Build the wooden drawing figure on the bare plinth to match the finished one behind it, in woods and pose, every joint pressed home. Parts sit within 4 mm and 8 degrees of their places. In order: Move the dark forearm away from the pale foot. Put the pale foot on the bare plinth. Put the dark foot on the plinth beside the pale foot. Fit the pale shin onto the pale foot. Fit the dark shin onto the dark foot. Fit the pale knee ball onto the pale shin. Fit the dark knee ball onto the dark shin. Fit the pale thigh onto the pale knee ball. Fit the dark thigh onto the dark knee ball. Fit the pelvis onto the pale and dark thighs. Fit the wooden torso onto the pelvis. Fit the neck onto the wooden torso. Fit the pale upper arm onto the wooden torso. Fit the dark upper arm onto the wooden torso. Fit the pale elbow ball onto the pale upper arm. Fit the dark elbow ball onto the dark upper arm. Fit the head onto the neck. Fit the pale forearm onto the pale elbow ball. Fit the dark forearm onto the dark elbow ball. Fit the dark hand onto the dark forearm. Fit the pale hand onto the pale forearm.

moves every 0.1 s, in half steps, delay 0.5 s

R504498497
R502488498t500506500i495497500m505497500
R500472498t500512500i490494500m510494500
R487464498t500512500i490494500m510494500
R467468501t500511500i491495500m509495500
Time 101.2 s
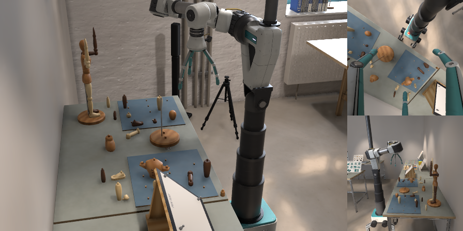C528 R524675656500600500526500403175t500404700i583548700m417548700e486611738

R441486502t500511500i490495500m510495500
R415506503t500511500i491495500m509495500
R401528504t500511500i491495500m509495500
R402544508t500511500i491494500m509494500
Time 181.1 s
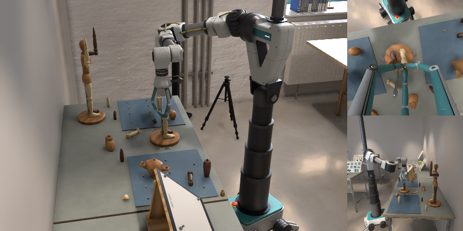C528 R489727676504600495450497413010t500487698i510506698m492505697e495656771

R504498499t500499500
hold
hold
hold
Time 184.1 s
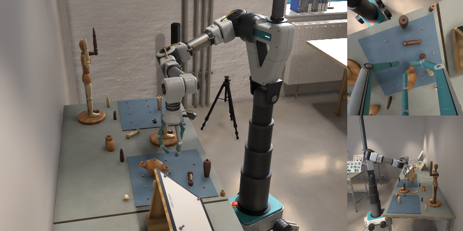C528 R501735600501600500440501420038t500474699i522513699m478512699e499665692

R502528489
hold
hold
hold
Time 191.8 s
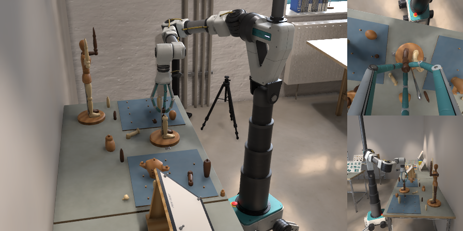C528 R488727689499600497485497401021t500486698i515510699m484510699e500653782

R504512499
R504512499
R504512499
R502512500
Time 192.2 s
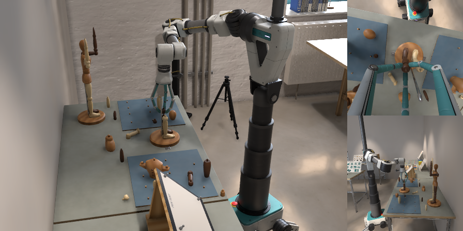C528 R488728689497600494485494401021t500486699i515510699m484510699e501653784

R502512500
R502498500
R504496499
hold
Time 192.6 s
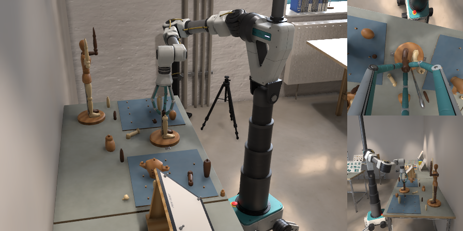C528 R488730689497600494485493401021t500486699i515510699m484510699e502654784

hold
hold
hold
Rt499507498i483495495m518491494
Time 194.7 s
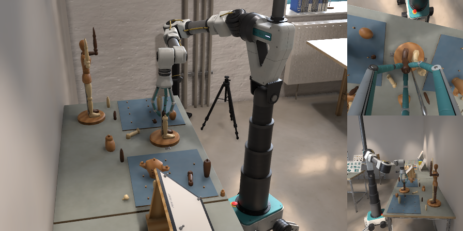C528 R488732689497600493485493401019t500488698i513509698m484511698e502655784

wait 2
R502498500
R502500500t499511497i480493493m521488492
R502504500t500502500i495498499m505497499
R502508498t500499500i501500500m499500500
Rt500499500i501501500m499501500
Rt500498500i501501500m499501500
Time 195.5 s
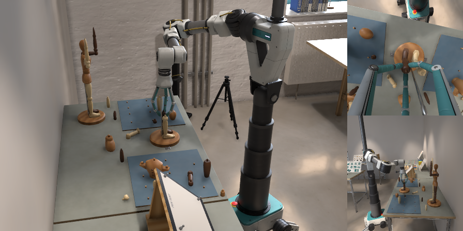C528 R488732689497600494485493401019t500487699i514509698m484511699e502655784

Rt500497500i502502500m498501500
Rt500490500i506504500m494503500
Rt500488500i508504500m492503500
Ri506502501m495502501
Rt500496501m498500501
Ri501500501m500499500
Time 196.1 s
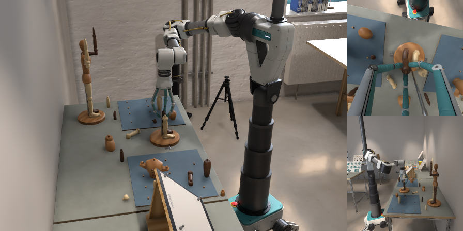C528 R488734688497600494485493401022t500486699i515510698m483512699e502655783

Rt500499500i501500500
hold
hold
hold
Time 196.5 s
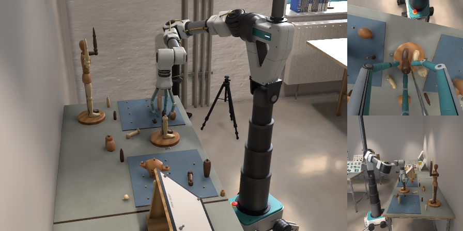C528 R488733688497600494485493401042t500474699i523514699m475515699e502655783

hold
R504490499
R502470502
R501450506
R498442521
R496448542502498500500
R488462570
R487480595504500497500
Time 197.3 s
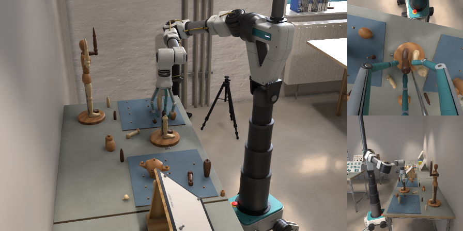C528 R488733688497600494485493401043t500472699i524514699m476514699e502655783

R484498613
R486510621504500499500
R487518625504500499500
R489522625506500499500
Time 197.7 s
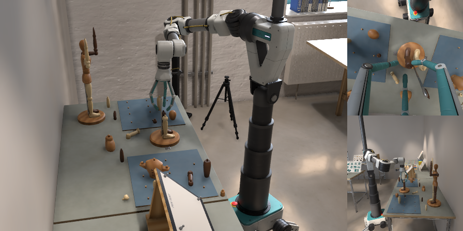C528 R487724693497600494485493401043t500472699i524514699m476514699e503651787

R489524625
R489526625504500499500
R491526624504500499500
R492528622504500499500
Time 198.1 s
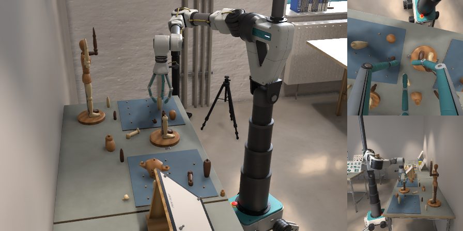C528 R484725715498600496485495401043t500472699i524514699m476514699e516640804

R493530616504500499500e555458530
R495528605504500499500e545468521
R496528582
R500522559
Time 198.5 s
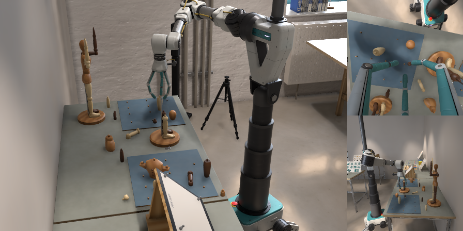C528 R482729734499600498485497401043t500472699i524514699m476514699e526632812

R501514533
hold
hold
hold
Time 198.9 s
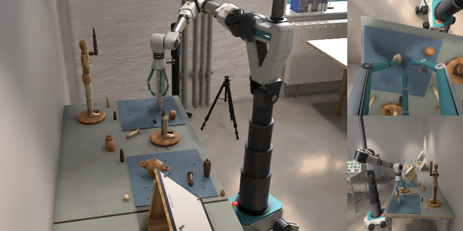C528 R481734754500600500485500401043t500472699i524514699m476514699e536624817

hold
hold
hold
R504498497
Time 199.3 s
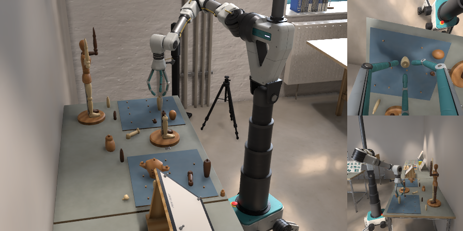C528 R480737760500600500485500401043t500472699i524514699m476514699e538622818

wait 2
R504512497i499500500m501500500
R504528497t500503499i496498499m504498499
R504538497t500507498i490494497m510494497
R502538500t500501500i498499500m502498500
R502532500t500497501i504502501m496502501
R504524499t500496502i506504502m494504502
R504514499
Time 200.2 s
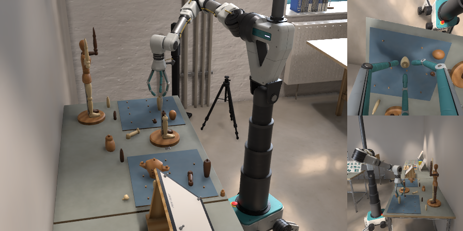C528 R481738760500600500485500401043t500472699i524514699m476514699e538622818

hold
hold
hold
Rt500503500i498498500m502498500
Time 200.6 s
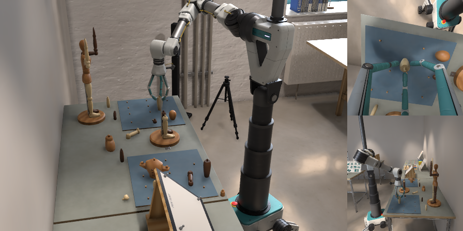C528 R481745760500600500485500401038t500473699i522512699m478512699e536625817

Rt500506500i496497500m504497500
hold
Rt500506500i496498500m504498500
Rt500506500i496498500m504498500
Rt500506500i496498500m504498500
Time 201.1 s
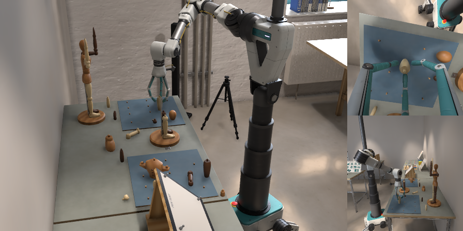C528 R481746760500600500485500401041t500473700i523514699m477514699e535625817

Rt500504499i496498499m504497499
Rt500510496i487492495m513492495
Rt500516493i479487491m521487491
Rt500518493i477486490m524486490
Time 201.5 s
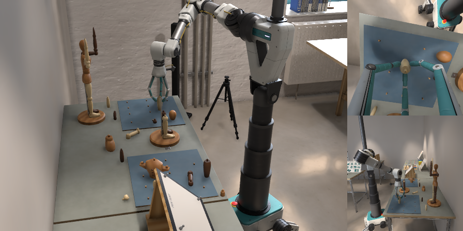C528 R481746760500600500485500401030t500480700i519511699m481511700e535625817

Ri478487491
hold
Rt500516495m523486491
hold
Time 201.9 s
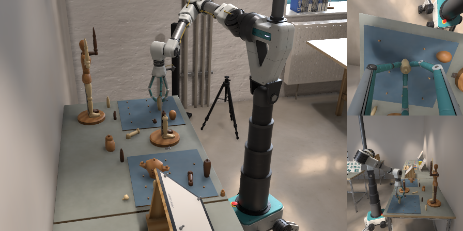C528 R481746760500600500485500401026t500482699i517510699m482511699e535625817

hold
R502470498
R501442496
R501406485
R502386471
R500378451
R501380433498500498500
R503388414
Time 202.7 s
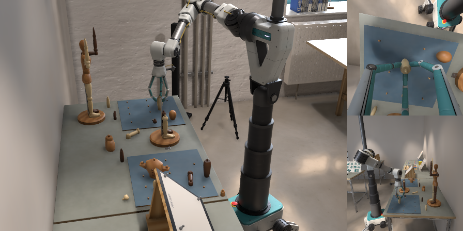C528 R481746760500600500485500401025t500483699i517510699m483510699e535625817

R504398401
R506408391
R507416384498500500500
R510424380
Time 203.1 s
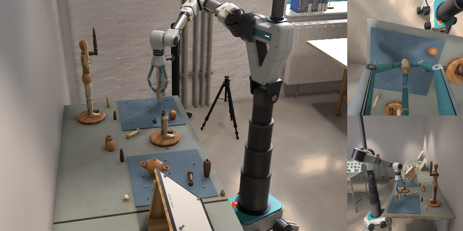C528 R480728756499600500485500401025t500483699i517510699m483510699e539621818

R514428377
R517432374498500498500e409544425
R519436374
R523440371498500500500
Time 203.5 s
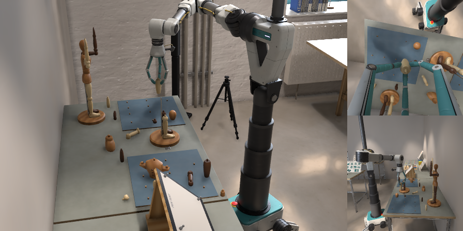C528 R480710740500600499485499401025t500483699i517510699m483510699e532626815

R527444370498500500500
R531450369
R533456371498500500500e431510390
R533472381e445494399
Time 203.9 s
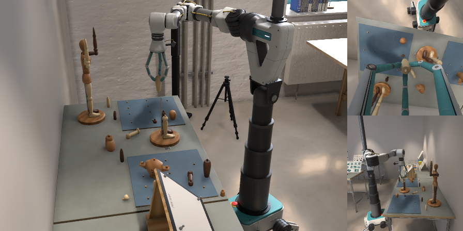C528 R482698719500600498485498401025t500483699i517510699m482510699e516635804

R531490400498500500500i478486491m524487490e461490420
R525520432e480504453
R516550460e495520485
R509582484
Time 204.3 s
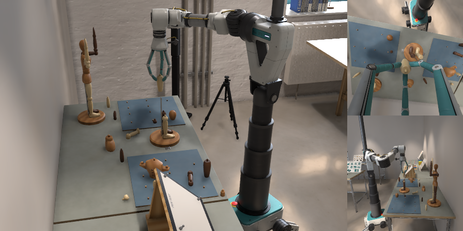C528 R485688694500600497485497401025t500483699i517510699m482510699e497641779

R505598495
R504594499498500500500
R504576499
R504548499
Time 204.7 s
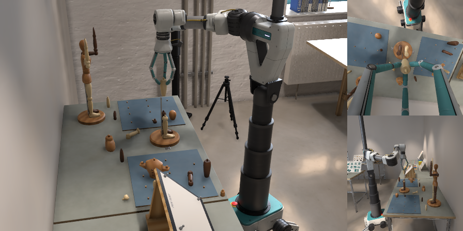C528 R489686678500600497485497401025t500483699i517510699m483511699e491640768

hold
hold
hold
hold
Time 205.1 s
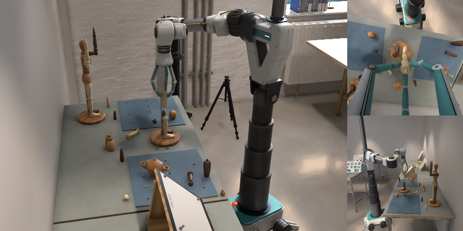C528 R490702676500600496485496401025t500483699i517510699m483511699e492647769

R504500499
R506504501t500515495i477487490m523486490
R506508501
R506510501
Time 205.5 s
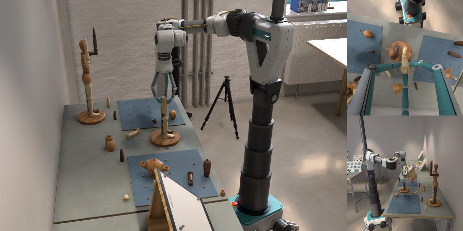C528 R490708676500600496485496401025t500483699i517510699m483511699e493650770

R504512499
R502512500
R502512498
R502510500
R504512499
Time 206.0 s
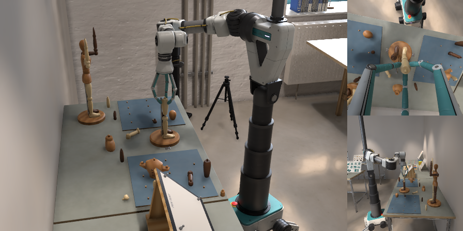C528 R490709676500600496485496401025t500482699i517510699m483510699e493650770

R504512499
R504514499
R504496499
hold
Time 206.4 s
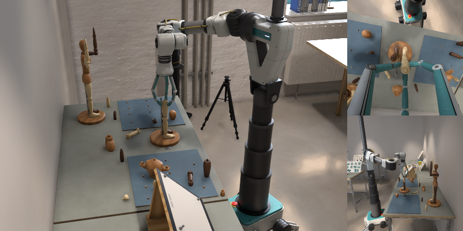C528 R490712676500600496485496401025t500482699i517510699m483510699e494651770

hold
hold
R504496499
hold
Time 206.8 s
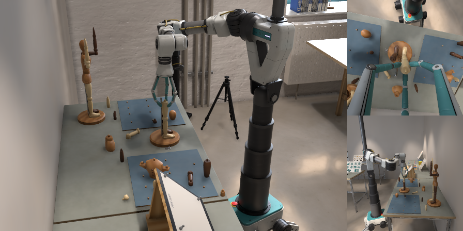C528 R490713676499600495485495401025t500482698i517510698m483510699e494652770

Rt500508498i488494496m512493496
Rt500501500i500500501m500500501
Rt500499500i501500500m499500500
Rt500498500i501500500m499501500
Rt500498499i501501499m499501499
Rt500498500i502501500m498501500
Rt500493500i506503500m495503500
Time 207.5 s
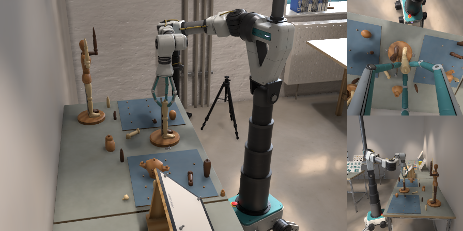C528 R490712676500600496485496401028t500481699i518511699m481511700e494652770

Rt500493501
hold
hold
Rt500499500m499500500
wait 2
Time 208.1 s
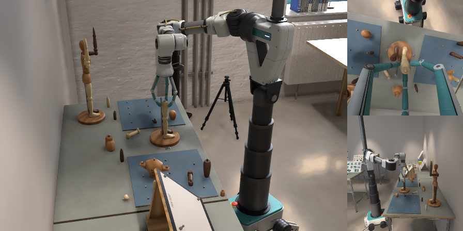C528 R490712676500600495485496401035t500477699i521512699m478513699e494652770

hold
R504484499
R504464499
R509446494
R516442487500498500500
R532454469
R548472447502496500500
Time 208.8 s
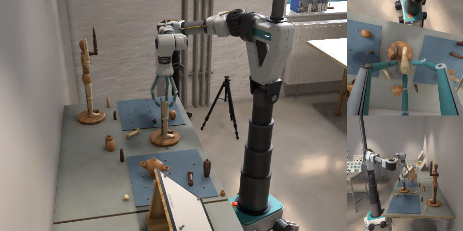C528 R490712676500600496485496401045t500471699i525514699m475514699e494651770

R565494428502494500500
R576512411502494500500
R578524404502494500500
R578534400502494500500
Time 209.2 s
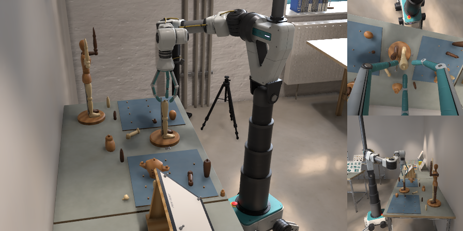C528 R492704675500600495485495401045t500471699i525514699m475514699e493649769

R575540399502492500500e490512392
R573544399500492500500e495500393
R569546400500492502500e501502394
R567548401500492500500
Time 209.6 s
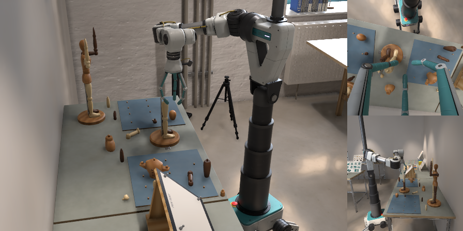C528 R502704663500600496488496401045t500471699i525514699m475514699e488651755

R565550399500492500500
R563552397500492500500
R560554396500494500500
R558554394500494500500
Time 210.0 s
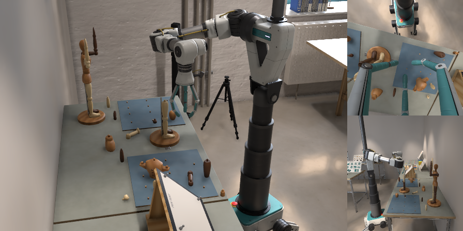C528 R514711645500600498493498400045t500471699i525514699m475514699e486654734

R555556397500494500500
R547554403500494502500
R540550416498494502500
R532544434
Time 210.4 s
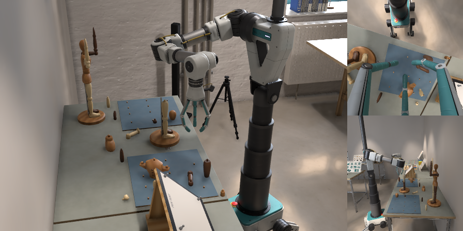C528 R524720628501600499497499400045t500471699i525514699m475514699e489658714

R522532457498498500500
R510518478
R504506491
hold
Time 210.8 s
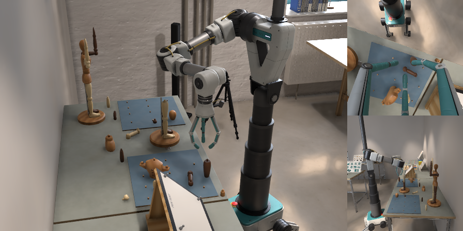C528 R533730610501600501501501400045t500471699i525514699m475514699e496663696

hold
R502518502t500501500i499500500m501499500
R502536502500498502500t500505499i494497499m506497499
R500548502t500501500i499500500m501500500
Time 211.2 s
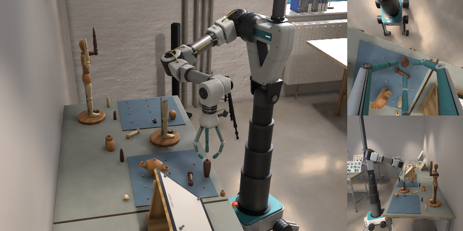C528 R536735603500600500502500400045t500471699i525514699m475514699e501666688

R502544500t500505499i493496499m507496499
R502536500t500498501i502501501m498501501
R504528499e503508504
R502518500e500502502
R502508500
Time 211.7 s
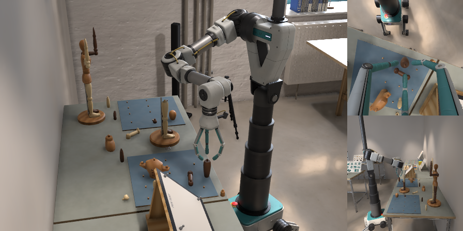C528 R536738603500600500502500400041t500473699i523513699m476513699e502667688

hold
hold
hold
hold
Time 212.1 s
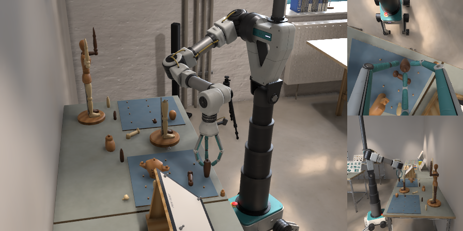C528 R536745603500600500503500400039t500473700i522513699m478513700e503670688

Rt500503500i498499500m503498500
Rt500506500i496497500m505497500
Rm505497500
Rt500506500i496498500m505497500
Rt500506500i496498500m505497500
Rt500501500i495498500m501500500
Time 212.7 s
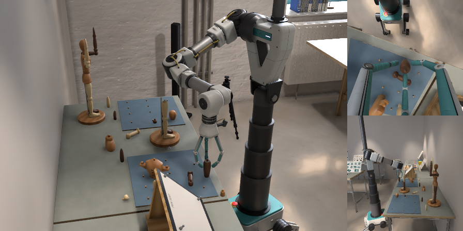C528 R535746603500600500503500400040t500473700i523513699m477513700e503670688

Rt500506497i492495497m509495496
Rt500513495i484490494m518490493
hold
Ri484491494m516490494
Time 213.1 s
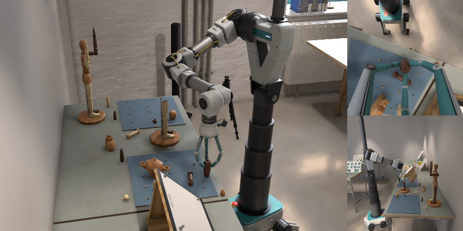C528 R535746603500600500503500400029t500479700i519511700m482510700e503670688

hold
hold
R503480504
R500460512
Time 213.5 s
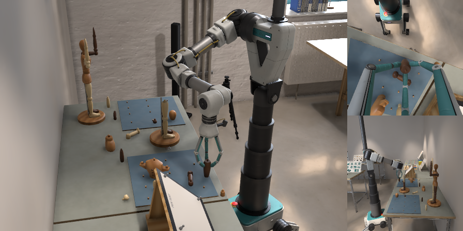C528 R535747603500600500503500400026t500481699i518510700m484510699e503670688

R495442536
R490432559
R482424583
R477416597500500498500t500513496i483491493m517489493
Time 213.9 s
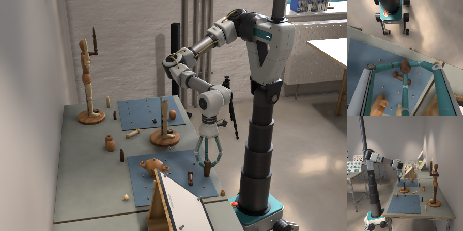C528 R535746603500600500503500400026t500481699i518510699m483510699e503670688

R472414604t500515495i480490492m519488492
R469412606t500516495i478488491m522487491
R465414607t500517495i478487491m523486491e459450600
R462416606
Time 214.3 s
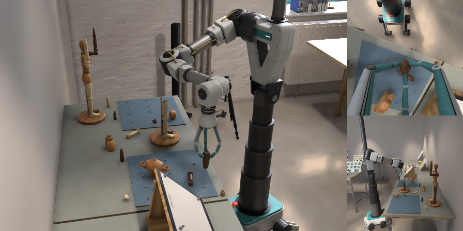C528 R534737610499600499503500400026t500481699i518510699m483510699e499667693

R458416604500500500500
R456418603
R452418604
R447420603
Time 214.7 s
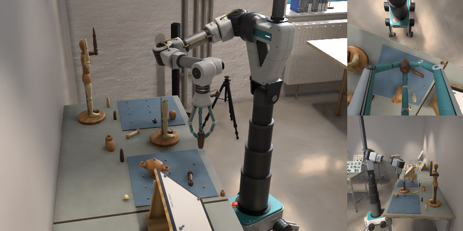C528 R528721630500600498503498400025t500481699i517510699m483510699e489659713

R443422601
R439426600502500498500
R433432599t500515496i480488492m521488492
R426440599t500511497i485491494m516490494
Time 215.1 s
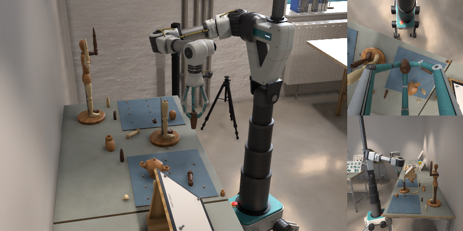C528 R520707648500600497503497400025t500481699i517510699m483510699e485651733

R418452596
R414470591500500500500
R420502578m517491494
R431532561
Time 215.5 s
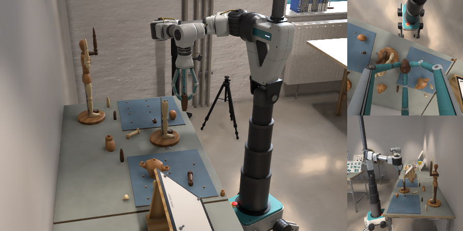C528 R509694666501600497503497400025t500481699i517510699m483509699e487642754

R451566539
R468588523e522522538
R486590509t500512497i484490494m518491494
R496576503
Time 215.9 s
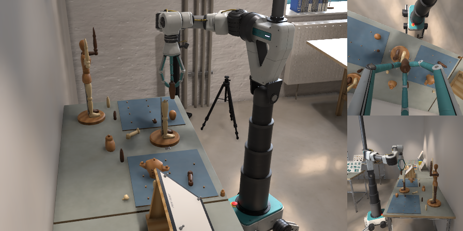C528 R497688681502600497503497400026t500481699i517510699m483509699e491639769

R502546500t500511497i485491494m517491494
hold
hold
hold
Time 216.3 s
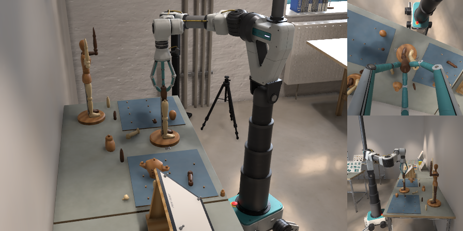C528 R488700688502600497503497400025t500481699i517510699m483509699e496641779

hold
R504498499500500502500
R506498499499500506500
R508498498500500510500
